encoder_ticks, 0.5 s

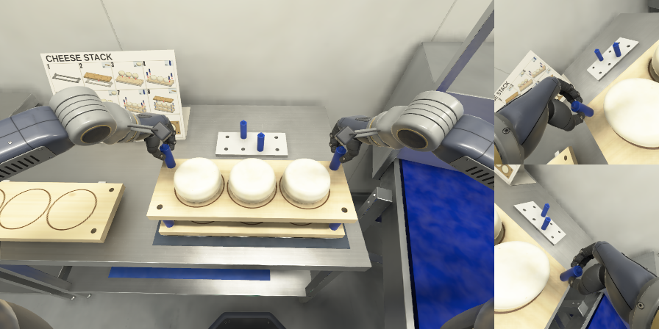R joints 67 85 -87 113 62 -64 40, 491 -228 199, 3 0 -100, 98 18 3, 17, tips 14 31 124, 23 63 125, 6 63 124, -10 43 56, -22 42 51. L joints 62 90 -90 111 65 -60 44, 500 202 199, 3 -1 -100, -98 22 -3, 17, tips 14 -31 123, 23 -63 125, 6 -62 125, -10 -43 56, -22 -42 51. Torso joints 584. Base. Head 0 52. Camera 109 0 638, 62 0 -78, 0 -100 0
2807,3013,1060,3334,2753,1321,2504,17,14,31,124,23,63,125,6,63,124,-10,43,56,-22,42,51,2751,3072,1022,3312,2783,1370,2547,17,14,-31,123,23,-63,125,6,-62,125,-10,-43,56,-22,-42,51,584,0,0,2048,2047,2634

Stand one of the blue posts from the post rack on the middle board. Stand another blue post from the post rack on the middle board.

2806,3014,1060,3334,2753,1321,2504,23,14,27,124,24,66,125,6,66,124,-11,42,56,-22,42,51,2751,3072,1021,3311,2783,1371,2546,22,15,-28,124,23,-67,125,6,-65,125,-11,-43,56,-22,-42,51,584,0,0,2048,2049,2635
